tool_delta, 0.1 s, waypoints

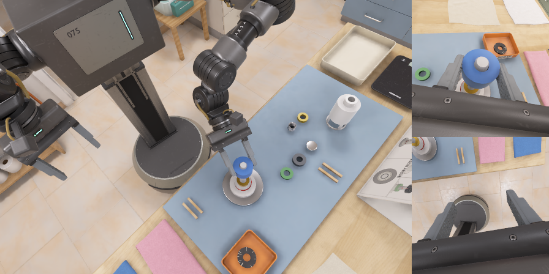R -325 438 193, 20 96 -17, -64 0 -77, 80. L 22 636 231, 36 54 -76, -91 0 -43, 52. Base. Camera 840, -11 88 45, 99 12 0

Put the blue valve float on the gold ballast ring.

R500500501500500500501 L475500516500500500496 B500500500
